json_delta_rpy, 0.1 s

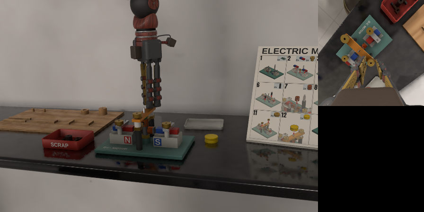R 493 -498 131, 0 0 -100, 86 51 0, 33. Camera -516 -565 376, 97 4 -26, 3 -100 -5

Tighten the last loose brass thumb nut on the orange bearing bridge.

{"arm": {"position": {"x": 0.0, "y": -0.4, "z": -0.1}, "rotation": {"roll": 0.0, "pitch": 0.0, "yaw": -0.9}, "grip": 0.14}}
